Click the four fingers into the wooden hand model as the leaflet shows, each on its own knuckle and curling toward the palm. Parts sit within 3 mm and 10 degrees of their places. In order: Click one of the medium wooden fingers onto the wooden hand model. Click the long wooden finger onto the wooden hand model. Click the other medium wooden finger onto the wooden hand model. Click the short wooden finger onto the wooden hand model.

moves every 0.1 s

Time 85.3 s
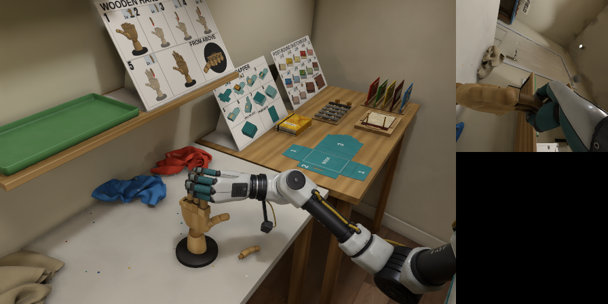C530 R480636444415510551448467421010t515536623i520561625m504562625r488559622l472561609e595658393

R500502498
R500502499
R500502499
R500502498
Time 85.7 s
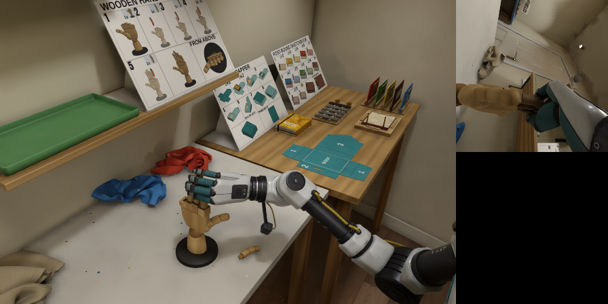C530 R480637444415510551449467421010t515537623i520561625m504562625r488559622l472561609e595658393

R500503498
hold
Rt505521491r500499500
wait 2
R500499498
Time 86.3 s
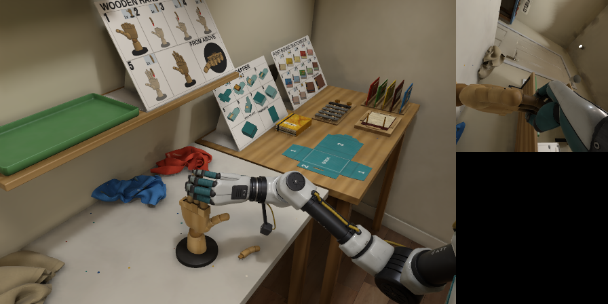C530 R480638444415510551449467421010t515537623i520561625m504562625r488560622l472561609e595659393

R500497498
R500496498
R500495498
R500494498
